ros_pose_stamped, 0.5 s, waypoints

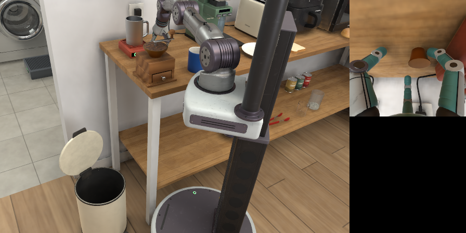R 398 -505 924, 22 -33 -92, 97 18 17, 77, tips 0 -47 124, 38 22 123, -38 22 123. Camera 27 941 1530, 14 -80 -58, -97 -22 7
pose: {position: {x: 0.3984, y: -0.5054, z: 0.9244}, orientation: {x: 0.637, y: 0.744, z: -0.054, w: 0.193}}
gripper: {position: 0.0770}
thumb: {thumb_x: 0.0000, thumb_y: -0.0471, thumb_z: 0.1236}
index: {index_x: 0.0382, index_y: 0.0221, index_z: 0.1233}
middle: {middle_x: -0.0384, middle_y: 0.0222, middle_z: 0.1232}

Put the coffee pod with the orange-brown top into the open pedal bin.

pose: {position: {x: 0.4006, y: -0.5038, z: 0.9228}, orientation: {x: 0.637, y: 0.744, z: -0.053, w: 0.193}}
gripper: {position: 0.0495}
thumb: {thumb_x: 0.0000, thumb_y: -0.0343, thumb_z: 0.1237}
index: {index_x: 0.0252, index_y: 0.0144, index_z: 0.1230}
middle: {middle_x: -0.0260, middle_y: 0.0148, middle_z: 0.1229}
